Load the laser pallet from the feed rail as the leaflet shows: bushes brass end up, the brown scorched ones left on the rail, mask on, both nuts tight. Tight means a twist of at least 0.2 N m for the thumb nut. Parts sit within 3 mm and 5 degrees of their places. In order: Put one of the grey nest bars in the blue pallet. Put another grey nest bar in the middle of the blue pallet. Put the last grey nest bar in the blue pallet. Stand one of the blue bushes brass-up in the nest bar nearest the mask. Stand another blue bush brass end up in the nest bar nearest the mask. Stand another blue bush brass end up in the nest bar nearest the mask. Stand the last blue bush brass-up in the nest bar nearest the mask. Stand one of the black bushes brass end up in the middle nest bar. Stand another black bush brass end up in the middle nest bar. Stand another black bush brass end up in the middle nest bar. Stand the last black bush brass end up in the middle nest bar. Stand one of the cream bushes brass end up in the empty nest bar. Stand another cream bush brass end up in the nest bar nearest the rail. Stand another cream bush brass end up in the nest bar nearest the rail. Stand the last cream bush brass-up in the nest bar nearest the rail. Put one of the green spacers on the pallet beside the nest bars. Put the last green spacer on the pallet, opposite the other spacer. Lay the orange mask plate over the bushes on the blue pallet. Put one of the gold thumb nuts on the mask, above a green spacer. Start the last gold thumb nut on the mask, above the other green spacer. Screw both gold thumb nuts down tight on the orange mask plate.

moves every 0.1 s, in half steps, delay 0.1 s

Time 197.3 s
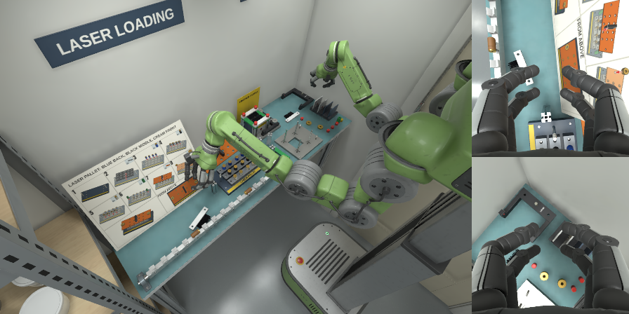C552 R607682507505587549599501489030t519477646i518523647m482523646r482477647e645664422 L466693370459586470442500582030t518523646i518477646m482477646r482523647e555664350

hold
hold
hold
hold
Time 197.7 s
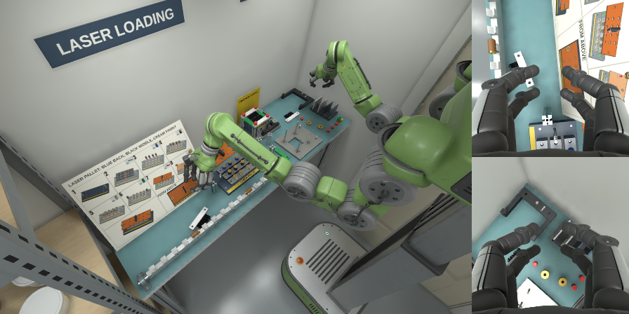C552 R606681505505587550599500489030t519477646i518523647m482523646r482477647e645664422 L465694368459587471442500582030t518523646i518477646m482477646r482523647e555664350

hold
hold
hold
R489494479499504502500t500495500i500504500m500504500r500496499
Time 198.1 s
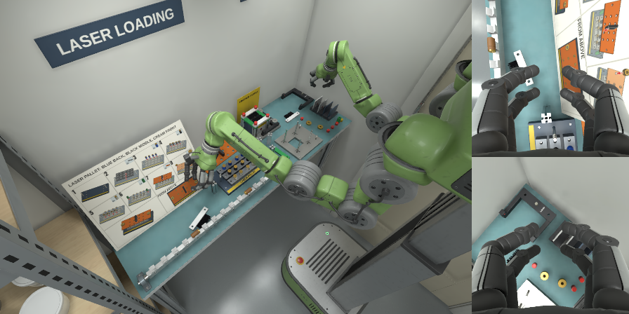C552 R607682506505587549599500489030t519477646i518523647m482523646r482477647e645664422 L466693369459586471442500582030t518523646i518477646m482477646r482523647e555663351

R475490461499508504500t500494500i500505500m500506500r500495499
R458488446497516508500
R447486434494526511500
R435490420492538517500
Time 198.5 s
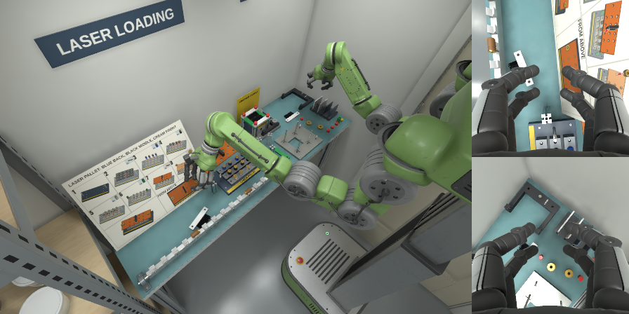C552 R601680499506588548598503482039t519472646i518527647m482527647r482473646e643663419 L466693369459586471442500582030t518523646i518477646m482477646r482523647e555663351

R429494411490546523500
R431502409487548523500
R435508408486550525500
R442516405486550525500
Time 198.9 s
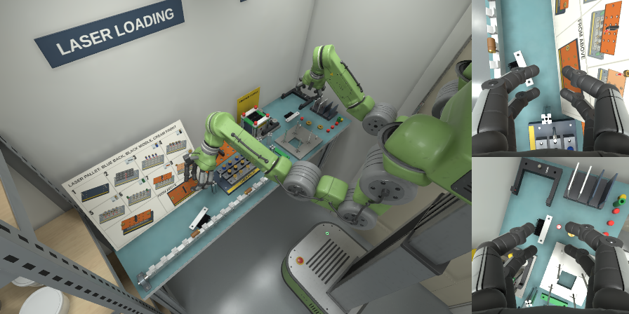C552 R586679480506591540586515451041t519472646i518528647m482528647r482472646e636660415 L465693369459586471442500582030t518523646i518477646m482477646r482523647e555663351

R447522404485548526500
R451530402485548523500e488508476
R454534402484550521500e493502472 Le499500502
R458538403485554519500e492506474
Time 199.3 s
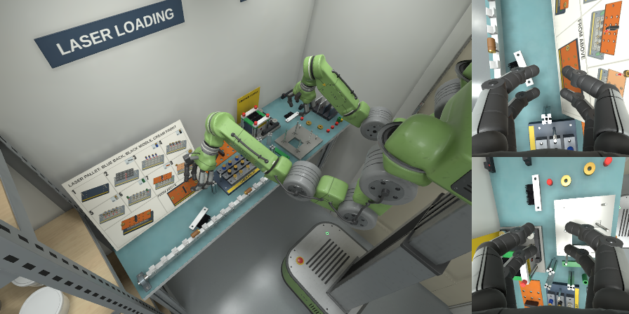C552 R573684459502596529558523422041t519472646i518528647m482529647r482472646e632661410 L465693369459586471442500582030t518523646i518477646m482477646r482523647e555663351

R462540405486556515500e489504474 Le498504503
R465542411488558506500
R466540416487562498500
R467540425485564493500
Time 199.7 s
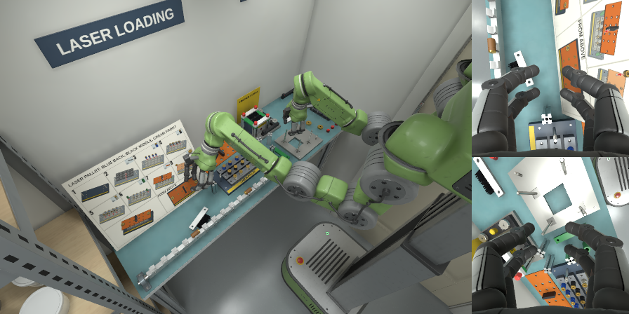C552 R563693437504598520518519403041t519472646i518528647m482529647r482472646e629661404 L465693369459586471442500582030t518523646i518477646m482477646r482523647e555664351

R471538433483564489500
R478538443481560488500
R482536454480554490500
R488536463482544491500
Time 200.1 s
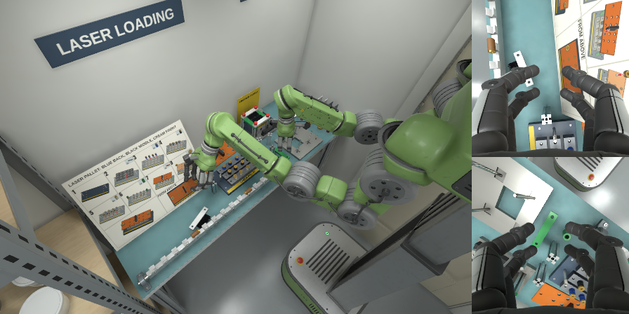C552 R557702422518598504472509405041t519472646i518528647m482529647r482472646e620657403 L465694369459586471442500582030t518523646i518477646m482477646r482523647e555664351

R494534475485534493500
R498530486490522497500
R499524494494512501500
R501512498
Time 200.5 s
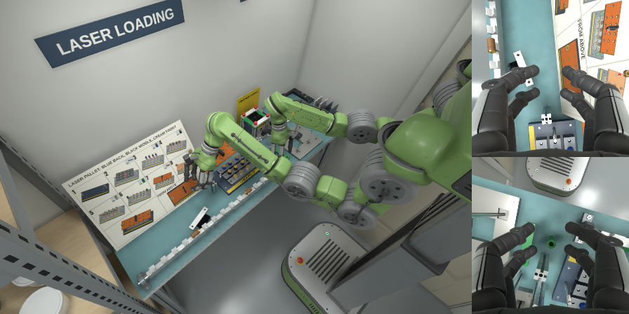C552 R554710415523597488447501415041t519472646i518528647m482529647r482472646e615659404 L465694369459586471442500582030t518523646i518477646m482477646r482523647e555664351

R503502500
hold
hold
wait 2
R504498501
